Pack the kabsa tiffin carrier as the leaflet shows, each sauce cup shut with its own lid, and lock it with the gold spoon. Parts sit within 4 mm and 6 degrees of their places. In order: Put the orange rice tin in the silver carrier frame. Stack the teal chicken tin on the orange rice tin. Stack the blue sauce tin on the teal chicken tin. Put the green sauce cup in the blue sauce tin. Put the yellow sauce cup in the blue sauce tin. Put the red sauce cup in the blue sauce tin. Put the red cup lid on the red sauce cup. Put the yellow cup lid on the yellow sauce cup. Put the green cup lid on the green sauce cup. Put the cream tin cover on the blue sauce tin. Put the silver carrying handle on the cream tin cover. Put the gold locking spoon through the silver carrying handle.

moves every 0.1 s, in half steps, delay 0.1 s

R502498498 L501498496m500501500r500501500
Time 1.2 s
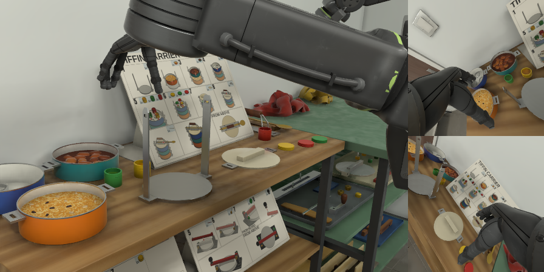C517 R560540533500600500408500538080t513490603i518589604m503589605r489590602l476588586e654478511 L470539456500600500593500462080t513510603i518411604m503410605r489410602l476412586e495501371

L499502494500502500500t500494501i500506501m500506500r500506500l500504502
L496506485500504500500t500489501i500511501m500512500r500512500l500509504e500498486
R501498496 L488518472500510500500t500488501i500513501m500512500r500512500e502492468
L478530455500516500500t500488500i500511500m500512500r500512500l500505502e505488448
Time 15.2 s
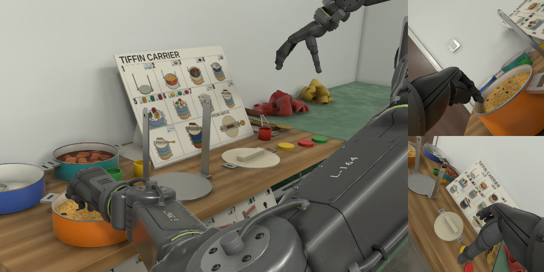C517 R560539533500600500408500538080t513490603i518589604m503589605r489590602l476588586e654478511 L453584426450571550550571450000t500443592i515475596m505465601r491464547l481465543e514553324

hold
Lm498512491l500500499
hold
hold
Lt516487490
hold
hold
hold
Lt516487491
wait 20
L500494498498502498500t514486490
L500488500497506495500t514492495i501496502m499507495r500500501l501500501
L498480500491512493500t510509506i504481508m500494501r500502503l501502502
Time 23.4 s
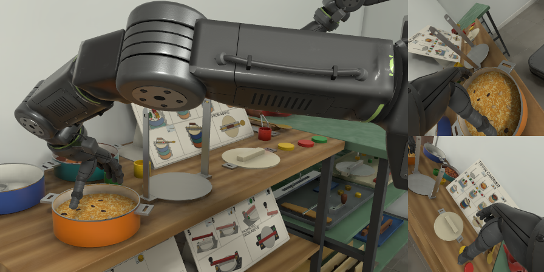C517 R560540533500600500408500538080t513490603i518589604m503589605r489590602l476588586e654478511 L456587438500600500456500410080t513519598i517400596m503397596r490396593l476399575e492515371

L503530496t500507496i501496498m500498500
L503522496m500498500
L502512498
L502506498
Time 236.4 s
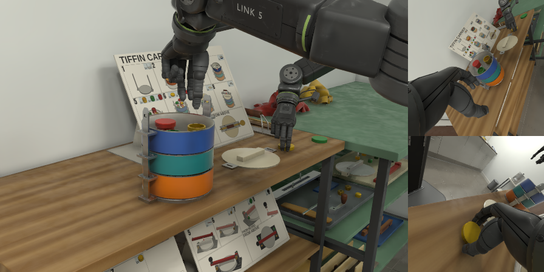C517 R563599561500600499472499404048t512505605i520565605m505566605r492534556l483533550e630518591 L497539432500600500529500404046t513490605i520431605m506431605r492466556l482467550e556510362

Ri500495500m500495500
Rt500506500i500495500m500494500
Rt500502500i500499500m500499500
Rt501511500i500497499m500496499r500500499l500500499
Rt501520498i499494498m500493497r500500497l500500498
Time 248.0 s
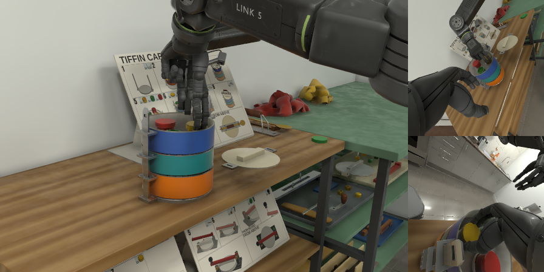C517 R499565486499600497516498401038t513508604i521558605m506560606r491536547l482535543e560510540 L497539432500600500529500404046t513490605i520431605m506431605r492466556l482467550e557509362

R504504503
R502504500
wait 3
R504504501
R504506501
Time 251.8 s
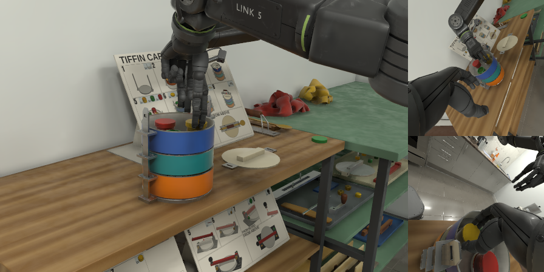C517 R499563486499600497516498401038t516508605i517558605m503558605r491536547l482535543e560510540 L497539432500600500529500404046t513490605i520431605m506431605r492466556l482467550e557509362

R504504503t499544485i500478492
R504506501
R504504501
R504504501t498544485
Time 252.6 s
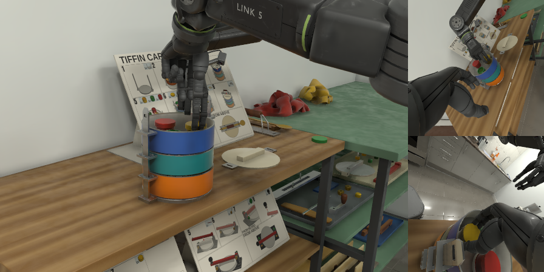C517 R499565486499600497516497401038t515508604i518558605m502558605r491536547l482535543e560511540 L497539432500600500529500404046t513490605i520431605m506431605r492466556l482467550e557509362

hold
hold
Rt501544485m500481492
hold
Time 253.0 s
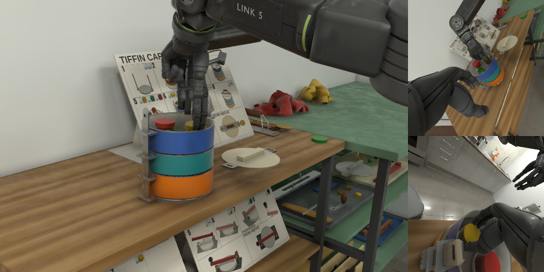C517 R499564486499600497516497401037t511508604i518558605m505558605r491536547l482535543e560511540 L497539432500600500529500404046t513490605i520431605m506431605r492466556l482467550e557509362

Rt500530494i500485496m500487496
Rt501507500i500496499m500496499
Rt501499500i499501500m499500500
Rt501499500i499502500m499501500
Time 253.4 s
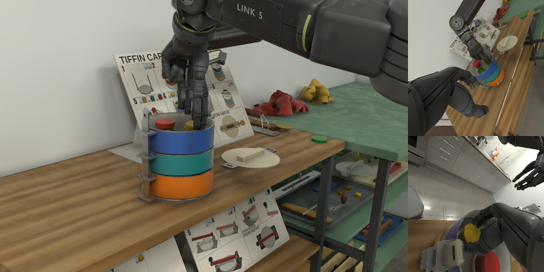C517 R499564486499600497515497401038t510508604i520558606m505559605r491536547l482535543e560511540 L497539432500600500529500404046t513490605i520431605m506431605r492466556l482467550e556510362

R504504503t501499500i499502500m500503500
Rt500499500i499502500m500504500
Rt501497500i500508500m500508500r500500501l500500501
Rt501495500i501513500m500512500r500499504l500499503
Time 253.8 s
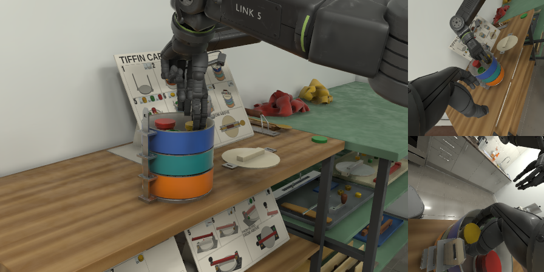C517 R499565486499600497516498401044t511505604i518561606m505561605r491536547l482535543e560511540 L497539432500600500529500404046t513490605i520431605m506431605r492466556l482467550e557510362

Rt501496500m500511500r500499503
R504498501t501500500m501507500r500499505l500498504
Rt501503500i501502499r500499504l500500503
Rr500499504
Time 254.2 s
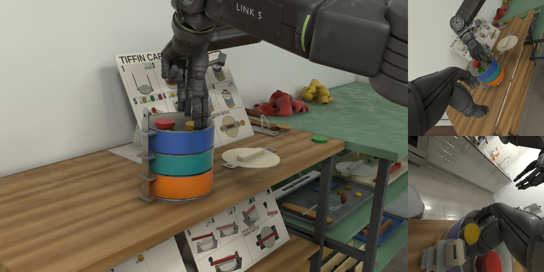C517 R499565486499600497516498401060t512501604i519574606m505573605r492535551l482534546e560511540 L497539432500600500529500404046t513490605i520431605m506431605r492466556l482467550e557509362

R504498503l500500501
R504496503l501499502
hold
R504496503
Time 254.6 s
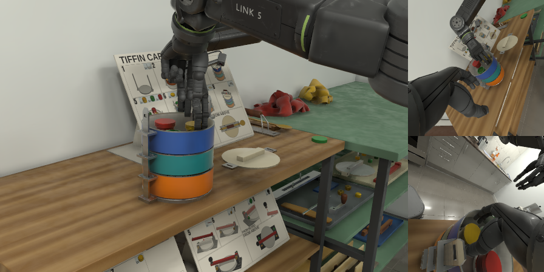C517 R499565486499600497516498401058t513503604i520574605m506574605r492534555l482533549e560511540 L497539432500600500529500404046t513490605i520431605m506431605r492466556l482467550e557509362

hold
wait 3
R504494503
R504490503
R504478503
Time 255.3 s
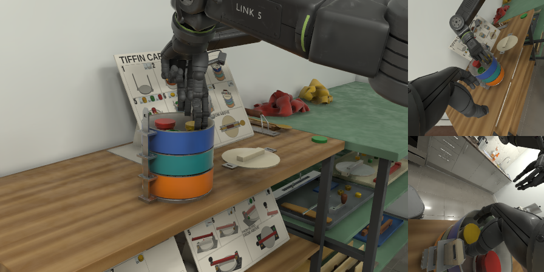C517 R499564486499600497516498401058t513504604i520574605m506574605r492534555l483533550e560511540 L497539432500600500529500404046t513490605i520431605m506431605r492466556l482467550e557509362

R504468503
R504456501e497474506
R508448499
R525450491502502500500
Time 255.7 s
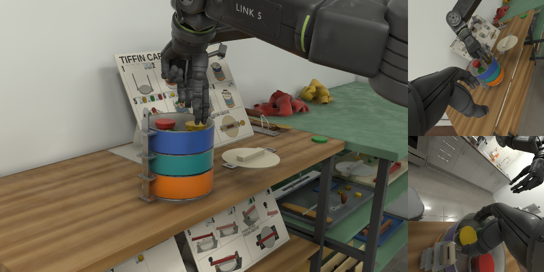C517 R499559487499600498516498401058t513504604i520574605m506574605r492534555l483533550e560509541 L497539432500600500529500404046t513490605i520431605m506431605r492466556l482467550e557510362

R546458486502506498500
R564474493504510499500
R574486506502514498500
R578496531500520498500e543490585
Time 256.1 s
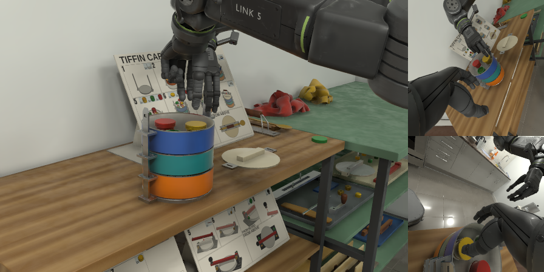C517 R506553485499600500512500401058t513504604i520574605m506574605r492534555l483533550e562504548 L497539432500600500529500404046t513490605i520431605m506431605r492466556l482467550e557510362

R577502553498526498500
R573504571498530498500
R569506580498532498500
R567506584498532500500
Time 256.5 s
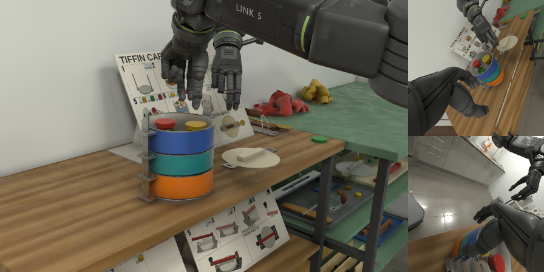C517 R519553493499600500497500400058t513504604i520574605m506574605r492534555l483533550e571502563 L497539432500600500529500404046t513490605i520431605m506431605r492466556l482467550e557510362

R567508586498532500500e585492583
R562512588498530500500
R560516587498528498500
R558518587498526498500
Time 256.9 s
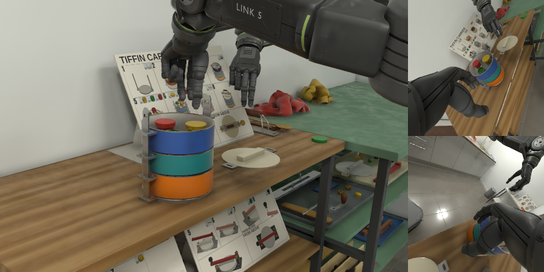C517 R528554506499600499481499402058t513504604i520574605m506574605r492534555l483533550e586501578 L497539432500600500529500404046t513490605i520431605m506431605r492466556l482467550e557510362

R556518587498524498500
R554518586500524498500
R554522586500522498500
R553524584500522498500
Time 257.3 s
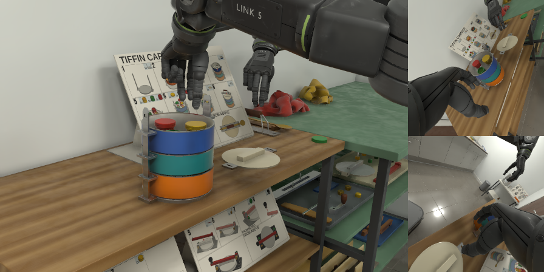C517 R539558522499600498465498406058t513504604i520574605m506574605r492534555l483533550e602502588 L497539432500600500529500404046t513490605i520431605m506431605r492466556l482467550e557510362

R553528584500522500500
R551528586500522500500
R552530588502522500500
R552528588502522498500
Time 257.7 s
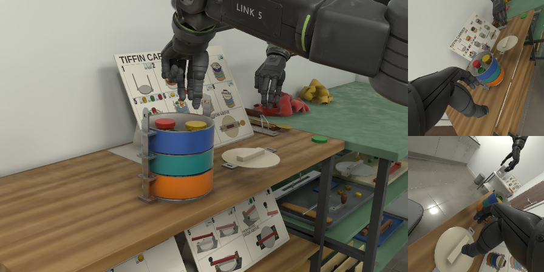C517 R547563536499600498453497412058t513504604i520574605m506574605r492534555l483533550e618502593 L497539432500600500529500404046t513490605i520431605m506431605r492466556l482467550e556510362

R552526586502522498500
R553524580500522500500
R558524575500522500500
R563524571500522500500
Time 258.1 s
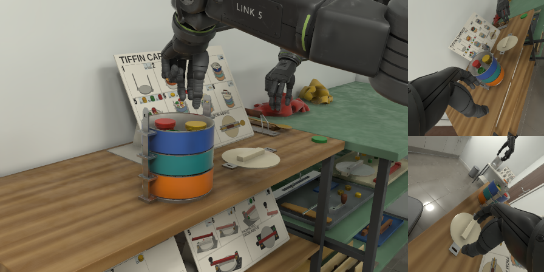C517 R556567551499600498442498419058t513504604i520574605m506574605r492534555l483533550e633500594 L497539432500600500529500404046t513490605i520431605m506431605r492466556l482467550e556510362

R567524570500520500500
R569524566500520500500e574484490
R572528565500520500500
R576528563500520498500
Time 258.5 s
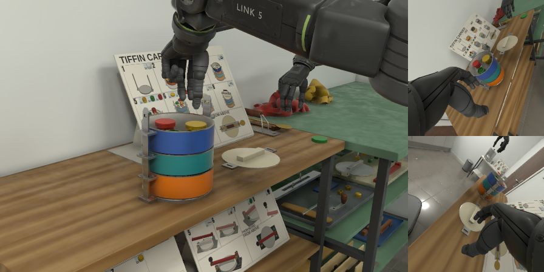C517 R565571561498600498433497425058t513504604i520574605m506574605r492534555l483533550e646496593 L497539432500600500529500404046t513490605i520431605m506431605r492466556l482467550e556510362

R580528562500518498500e567486481 Le500502502
R582528560502518500500
R581530556500518500500
R572536549500516500500
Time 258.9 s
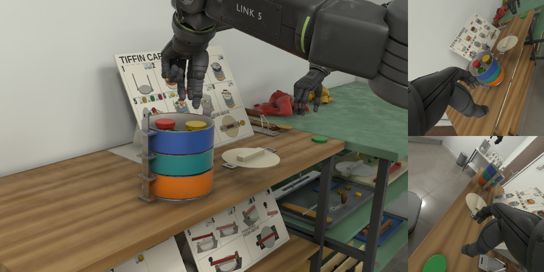C517 R580576573498600498425497434058t513504604i520574605m506574605r492534555l483533550e658494590 L497539432500600500529500404046t513490605i520431605m506431605r492466556l482467550e556510362

R559540543500512500500
R540546534
R527550524
R518548515
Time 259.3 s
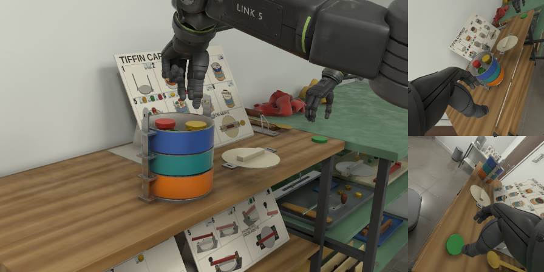C517 R589584580498600498420497439058t513504604i520574605m506574605r492534555l483533550e664494587 L497539432500600500529500404046t513490605i520431605m506431605r492466556l482467550e556510362

R513542510
R511530506
R508520503
R506510501
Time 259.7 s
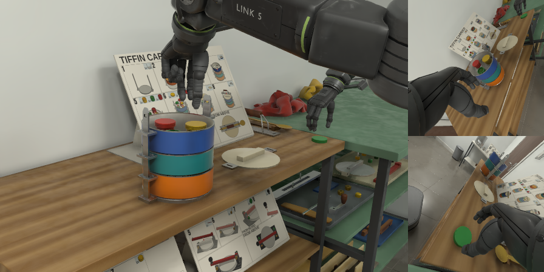C517 R591590582498600498420497439058t513504604i520574605m506574605r492534555l483533550e662496588 L497539432500600499529499404046t513490605i520431605m506431605r492466556l482467550e556510362

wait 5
R500498498
R499498496
hold
hold
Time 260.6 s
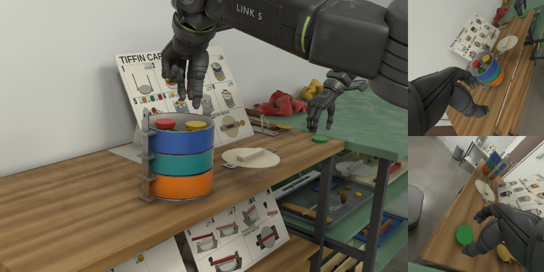C517 R592591582498600498420497439058t513504604i520574605m506574605r492534555l483533550e661497589 L497539432500600499529499404046t513490605i520431605m506431605r492466556l482467550e556510362

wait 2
R502500498
R502504498
R502510498
R502516500
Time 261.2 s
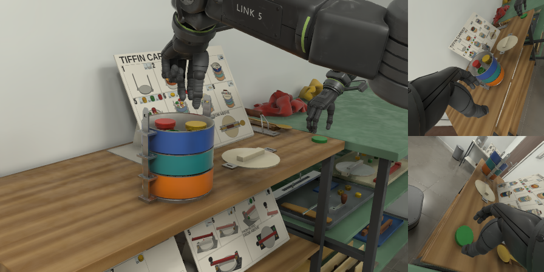C517 R591592582498600498420497439058t513504604i520574605m506574605r492534555l483533550e661497589 L497539432500600499529499404046t513490605i520431605m506431605r492466556l482467550e556510362

R502518498
R500520498
R501520496
R500518498
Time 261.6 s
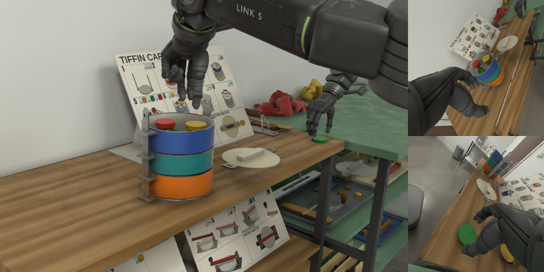C517 R592594582498600498421497439058t513504604i520574605m506574605r492534555l483533550e659498589 L497539432500600499529499404046t513490605i520431605m506431605r492466556l482467550e556510362

R502516498
R504516499
R504514501
R502510500
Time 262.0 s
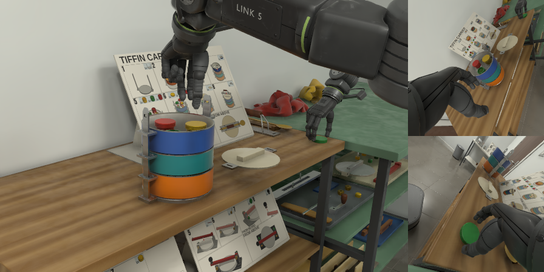C517 R591598582498600498420497439058t513504604i520574605m506574605r492534555l483533550e657499590 L497539432500600499529499404046t513490605i520431605m506431605r492466556l482467550e556510362

hold
hold
hold
R502500498500502500500t500504500i500496500m500497500
Rt500506500i500494500m500495500
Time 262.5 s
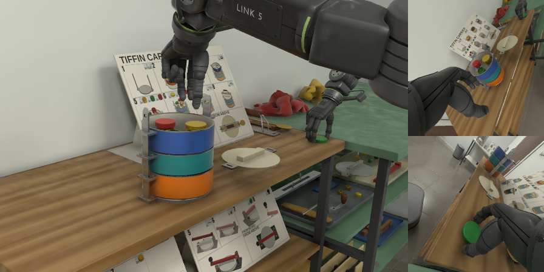C517 R592599582498600499420498439058t513503604i520574605m506574605r492534555l483533550e656499590 L497539432500600500529500404046t513490605i520431605m506431605r492466556l482467550e556510362

Ri500494500m500495500
Rt500506501i500494501m500495500
Rt500507501i500495501m500495500
Rt500506500i500495500m500495500
